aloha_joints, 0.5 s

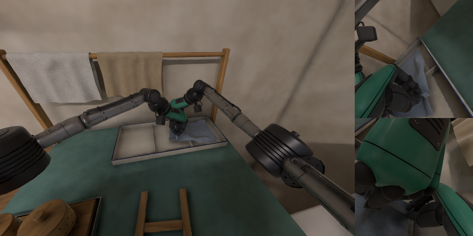R joints 81 11 -50 41 82 -69 -69, 698 -55 58, 26 2 -96, 15 99 6, 0, tips 16 41 125, 25 51 126, 6 47 125, -10 43 56, -22 41 51. L joints 89 18 -80 72 91 -57 -33, 588 -59 60, 16 1 -99, -18 98 -2, 0, tips 14 -38 124, 23 -49 125, 5 -48 126, -11 -43 56, -22 -42 51. Torso joints 242. Base. Head -6 26. Camera 149 -9 424, 83 -9 -55, -10 -100 1
[1.550, 0.321, -1.393, 1.258, 1.595, -1.001, -0.575, 0.00, 0.014, -0.038, 0.124, 0.023, -0.049, 0.125, 0.005, -0.048, 0.126, -0.011, -0.043, 0.056, -0.022, -0.042, 0.051, 1.412, 0.199, -0.871, 0.716, 1.424, -1.200, -1.201, 0.00, 0.016, 0.041, 0.125, 0.025, 0.051, 0.126, 0.006, 0.047, 0.125, -0.010, 0.043, 0.056, -0.022, 0.041, 0.051, 0.242, 0.000, 0.000, 0.000, -0.098, 0.449]

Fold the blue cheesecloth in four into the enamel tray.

[1.569, 0.295, -1.394, 1.241, 1.586, -1.013, -0.550, 0.00, 0.017, -0.055, 0.118, 0.021, -0.042, 0.122, 0.005, -0.039, 0.121, -0.011, -0.043, 0.056, -0.021, -0.041, 0.051, 1.416, 0.214, -0.858, 0.724, 1.434, -1.212, -1.218, 0.00, 0.016, 0.050, 0.122, 0.023, 0.046, 0.124, 0.006, 0.043, 0.123, -0.010, 0.043, 0.056, -0.021, 0.041, 0.051, 0.242, 0.000, 0.000, 0.000, -0.098, 0.450]
